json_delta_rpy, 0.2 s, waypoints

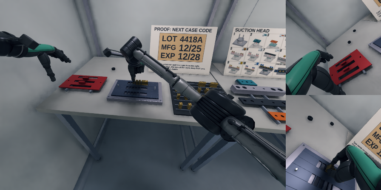R 677 17 52, 0 0 -100, 99 -16 0, 3, tips 17 34 124, 17 57 126, 6 45 63, -10 43 56, -22 42 51. L 612 332 150, 24 -4 -97, -96 15 -24, 96, tips 15 12 123, 21 -106 124, 4 -106 125, -13 -107 122, -28 -104 102. Base. Camera 181 -4 373, 74 -4 -67, -5 -100 1

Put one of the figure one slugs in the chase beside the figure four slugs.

{"right": {"position": {"x": 1.3, "y": -0.9, "z": -0.5}, "rotation": {"roll": -0.1, "pitch": 0.2, "yaw": 0.2}, "grip": 0.00, "thumb": {"thumb_x": 2.3, "thumb_y": 15.1, "thumb_z": -5.1}, "index": {"index_x": 2.0, "index_y": -15.9, "index_z": -6.0}, "middle": {"middle_x": 0.0, "middle_y": -0.8, "middle_z": 0.7}, "ring": {"ring_x": -0.1, "ring_y": 0.3, "ring_z": -0.1}, "little": {"little_x": 0.4, "little_y": 0.0, "little_z": 0.0}}, "left": {"position": {"x": -0.4, "y": -0.1, "z": -0.3}, "rotation": {"roll": 0.1, "pitch": 0.5, "yaw": 0.1}}, "base": {"forward": 0.6, "left": 0.4, "turn_left": 0.0}}
